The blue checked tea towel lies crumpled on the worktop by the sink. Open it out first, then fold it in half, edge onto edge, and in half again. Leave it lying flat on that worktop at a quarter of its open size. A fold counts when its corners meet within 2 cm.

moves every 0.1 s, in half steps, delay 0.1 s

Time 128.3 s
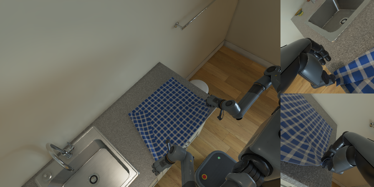C559 R588816409505598521432488572000t514539624i524549625m506551626r487548621e681765429 L497823307500600500588500547037t517479623i526427625m506427624r485427621e535737238

R470426516478498472500 L493468504500524500500
R469428515477498470500 L491470508500524500500
R470426512481498481500 L489474509500528500500
R473426510494496499500 L490480511500532500500
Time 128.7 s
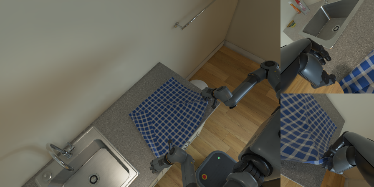C559 R582800412524597504431514571000t514540623i524549625m506551626r487548621e671757433 L496816308500600500596500529037t517479623i526427625m506427624r485427621e537727237

R475426509505494511500e488468507 L492482510500534500500
R476426508509494518500 L493484511502534499500
R474426507511494521500 L491486512503536501500
R471426506511494521500 L491488515501536502500
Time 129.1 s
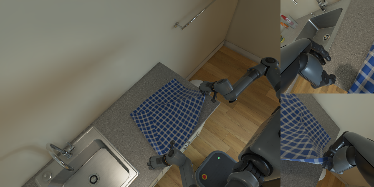C559 R576783414515599508428506569000t514540624i524549625m506551626r487548621e667751434 L494813310500600500600500504037t517479623i526427625m506427624r485427621e540719236

R471426506510494520500 L489488516500536500500
R471426506510494520500i498479490 L487488517500536500500
R473426505510494520500 L487490517500536500500
R473426505510494520500e490474504 L490490518501536502500
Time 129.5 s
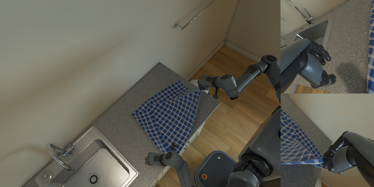C559 R569767415499599516425489565000t514539624i524549624m506551626r487548621e666746435 L491810314500600500597500476037t517479623i526427625m506427624r485427621e542714236

R470426505511494521500e490474504 L490488518503536501500
R471426506511494521500 L490488518502536499500
R471426506510494520500 L488490519500536500500
R473428505510494520500 L488492519500536500500
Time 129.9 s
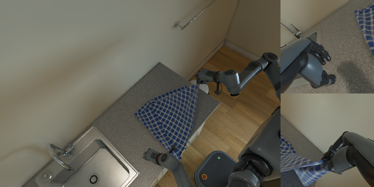C559 R562751417484596523425473560000t514539624i524548624m506551626r487548621e663741436 L489808318500600500587500450037t517479623i526427625m506427624r485427621e543712236

R471426506511494521500 L490492518500536500500
R471428506511494521500 L492490517500536500500
R473428505511494521500e488478500 L493490519500536500500
R473426505510494520500 L491490520501536502500
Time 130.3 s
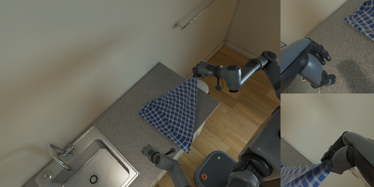C559 R555735418468590529428457554000t514539624i524548624m506551626r487548621e660738436 L486806322501600500570499428037t517479623i526427625m506427624r485427621e542714236

R472428508510494520500 L492490521501536502500
R471428506511494521500 L493492519500536500500
R473428505511494521500 L496492519500534500500
R474430507510494520500 L496492519503530498500
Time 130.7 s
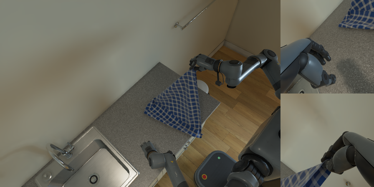C559 R548718420454582534433443547000t514539624i524548624m506551626r487548621e657734435 L485804326500600501548500412037t517479623i526427625m506427624r485427621e540717237

R477436505507496515500e485482498 L497492521508518490500
R480444503504498510500e482480497 L497490521517502482500
R480450503504498507500e485480498 L496492519521490477500
R483452503504498507500 L494494520522486475500
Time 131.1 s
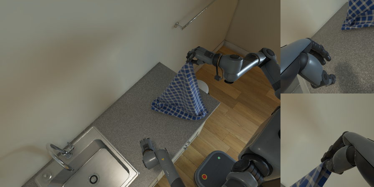C559 R543705421446576536437435542000t514539624i524548624m506551626r487548621e653730435 L484803331509599510541505409037t517479623i526427625m506427624r485427621e537721238

R483454503504498507500 L497494521522484475500
R483452503504498507500 L499494522522484475500
R483452503503498505500 L499494522523486476500
R483450503503498505500 L499496522525486475500
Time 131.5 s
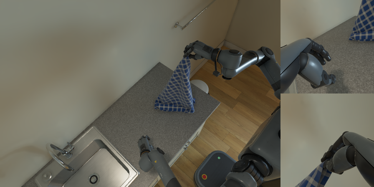C559 R539694422442572538439431539000t514539624i524548624m506551626r487548621e649726433 L484801337525593528552511416037t517479623i526427625m506427624r485427621e535725239

R483450503504498507500 L499496522522484475500
R483452503504498507500 L502498522522484475500
R483452503503498505500e486476492 L502498522522486475500
R483450503503498505500e485474491 L502498522523486476500
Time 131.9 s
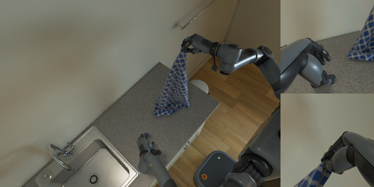C559 R535684423439569539442428537000t514539624i524548624m506551626r487548621e645722432 L484800342537580547564514425037t517479623i526427625m506427624r485427621e534731239

R484450505504498507500e485478491 L504498521523486476500e502544496
R483452503504498507500e484480489 L504498521522484475500e506552494
R483452503503498505500 L505498523522484475500e509554492
R483452503501498506500 L505498523523486476500e510558496
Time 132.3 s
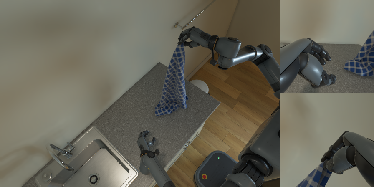C559 R531673423436566539444425534000t514539624i524548624m506551626r487548621e641716429 L485799348544563564575514435037t517479623i526427625m506427624r485427621e535740239

R483452503503498508500 L504500521525486475500e512560497
R483452503504498507500 L503500524524484474500e515560498
R483450503504498507500 L504500526522484475500e517562501
R483450503504496507500 L506498525523486476500e519564504
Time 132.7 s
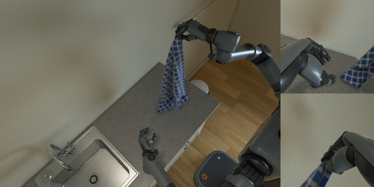C559 R527662424433562540446422532000t514539624i524548624m506551626r487548621e637711426 L486798354546542578584509446037t517479623i526427625m506427624r485427621e537753238

R486454504503498505500 L507498522523486476500e522562505
R486454504503498505500 L505498523521486477500e523560507
R487462501503498505500 L505500520517488482500e521550508
R491472501 L504500514513492487500e518536506
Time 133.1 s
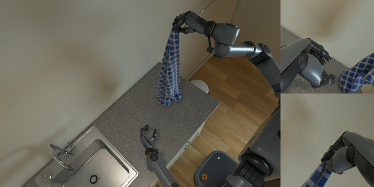C559 R523652425430559540448419529000t514539624i524548624m506551626r487548621e633706422 L487798359543521588590502456037t517479623i526427625m506427624r485427621e541766239

R496484500502500503500 L503500508508494490500e510522505
hold
R501498502
hold
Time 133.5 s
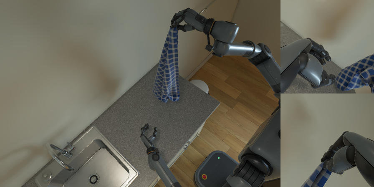C559 R522650425429558540450418528000t514539624i524548624m506551626r487548621e631704420 L487797361540514590591500459037t517479623i526427625m506427624r485427621e544771240

hold
hold
hold
hold
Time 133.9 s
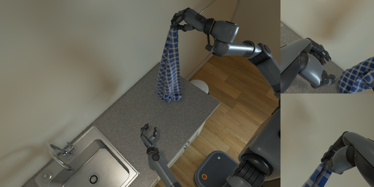C559 R522650425429558540450418528000t514539624i524548624m506551626r487548621e631704420 L487797361540514590591500459037t517479623i526427625m506427624r485427621e544771240

hold
hold
hold
hold
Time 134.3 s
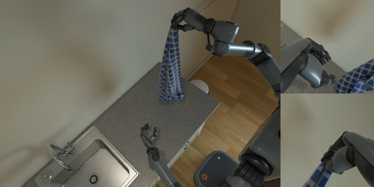C559 R522650425429558540450418528000t514539624i524548624m506551626r487548621e631704420 L487797361540514590591500459037t517479623i526427625m506427624r485427621e544771240

hold
hold
hold
hold
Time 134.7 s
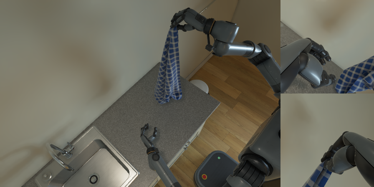C559 R522650425429558540450418528000t514539624i524548624m506551626r487548621e631704420 L487797361540514590591500459037t517479623i526427625m506427624r485427621e544771240

hold
hold
hold
hold
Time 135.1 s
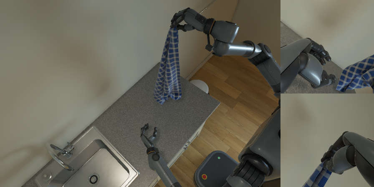C559 R522650425429558540450418528000t514539624i524548624m506551626r487548621e631704420 L487797361540514590591500459037t517479623i526427625m506427624r485427621e544771240

hold
hold
hold
hold
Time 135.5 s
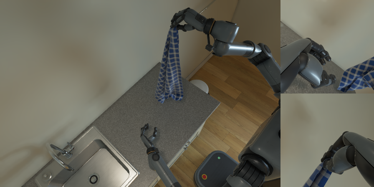C559 R522650425429558540450418528000t514539624i524548624m506551626r487548621e631704420 L487797361540514590591500459037t517479623i526427625m506427624r485427621e544771240

hold
hold
hold
hold
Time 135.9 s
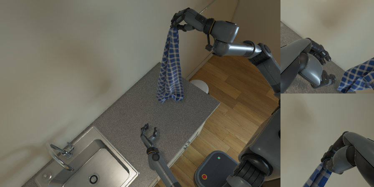C559 R522650425429558540450418528000t514539624i524548624m506551626r487548621e631704420 L487797361540514590591500459037t517479623i526427625m506427624r485427621e544771240

hold
hold
hold
hold
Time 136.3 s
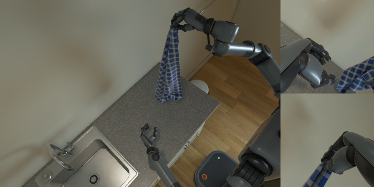C559 R522650425429558540450418528000t514539624i524548624m506551626r487548621e631704420 L487797361540514590591500459037t517479623i526427625m506427624r485427621e544771240

hold
hold
hold
hold
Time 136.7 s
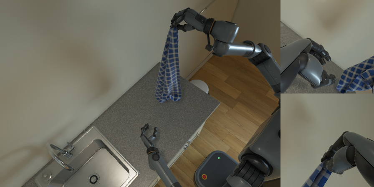C559 R522650425429558540450418528000t514539624i524548624m506551626r487548621e631704420 L487797361540514590591500459037t517479623i526427625m506427624r485427621e544771240

hold
hold
hold
hold
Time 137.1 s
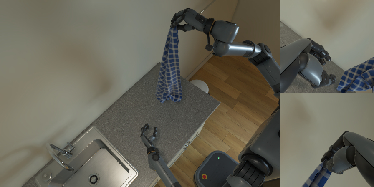C559 R522650425429558540450418528000t514539624i524548624m506551626r487548621e631704420 L487797361540514590591500459037t517479623i526427625m506427624r485427621e544771240

hold
hold
hold
hold
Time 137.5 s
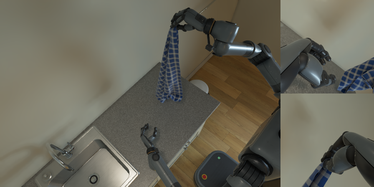C559 R522650425429558540450418528000t514539624i524548624m506551626r487548621e631704420 L487797361540514590591500459037t517479623i526427625m506427624r485427621e544771240

hold
hold
hold
hold
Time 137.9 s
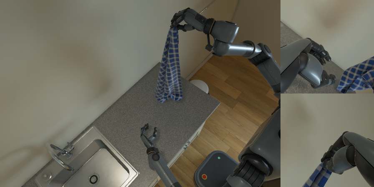C559 R522650425429558540450418528000t514539624i524548624m506551626r487548621e631704420 L487797361540514590591500459037t517479623i526427625m506427624r485427621e544771240

hold
hold
hold
hold
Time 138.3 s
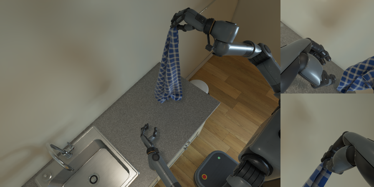C559 R522650425429558540450418528000t514539624i524548624m506551626r487548621e631704420 L487797361540514590591500459037t517479623i526427625m506427624r485427621e544771240

hold
hold
hold
hold
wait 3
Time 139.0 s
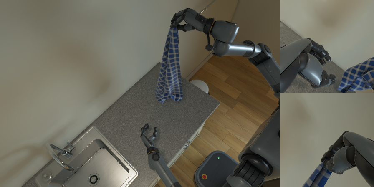C559 R522650425429558540450418528000t514539624i524548624m506551626r487548621e631704420 L487797361540514590591500459037t517479623i526427625m506427624r485427621e544771240

hold
hold
hold
hold
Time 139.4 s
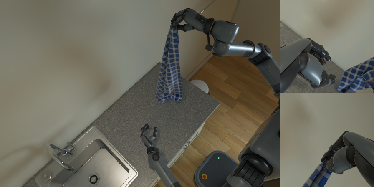C559 R522650425429558540450418528000t514539624i524548624m506551626r487548621e631704420 L487797361540514590591500459037t517479623i526427625m506427624r485427621e544771240

hold
hold
hold
hold
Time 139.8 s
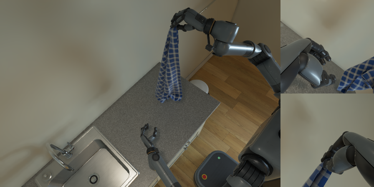C559 R522650425429558540450418528000t514539624i524548624m506551626r487548621e631704420 L487797361540514590591500459037t517479623i526427625m506427624r485427621e544771240

hold
hold
hold
hold
